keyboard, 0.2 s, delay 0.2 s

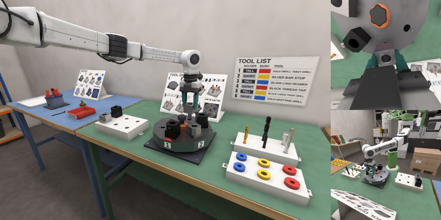R 114 259 731, 0 100 0, -85 0 52, 48. Base. Camera 415, -1 36 93, 100 4 0

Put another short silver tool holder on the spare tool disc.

> a1 f6 x10
